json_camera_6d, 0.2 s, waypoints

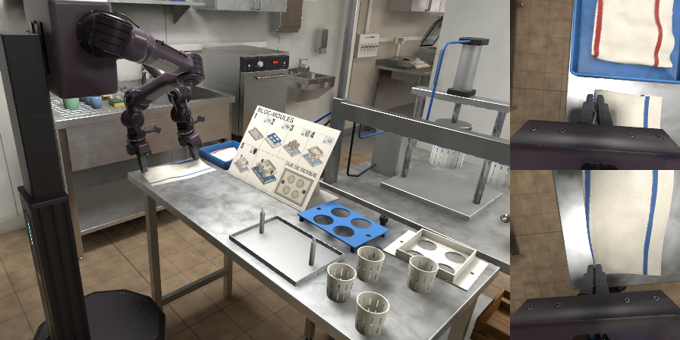R -441 -5 1553, 7 88 46, 65 31 -69, 2. L -258 -58 1702, 20 81 56, 65 32 -69, 6. Base. Camera 1501, 4 -92 -39
{"right": {"position": [-0.441, -0.005, 1.553], "rotation": [0.754, -0.348, 0.556, 0.653, 0.314, -0.689], "gripper": 0.002}, "left": {"position": [-0.258, -0.058, 1.702], "rotation": [0.734, -0.498, 0.461, 0.650, 0.319, -0.690], "gripper": 0.006}, "base": [0.000, 0.000, 0.000]}

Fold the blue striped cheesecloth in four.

{"right": {"position": [-0.448, -0.003, 1.561], "rotation": [0.755, -0.347, 0.557, 0.653, 0.313, -0.690], "gripper": 0.032}, "left": {"position": [-0.264, -0.057, 1.709], "rotation": [0.729, -0.501, 0.467, 0.656, 0.315, -0.685], "gripper": 0.032}, "base": [0.000, 0.000, 0.000]}
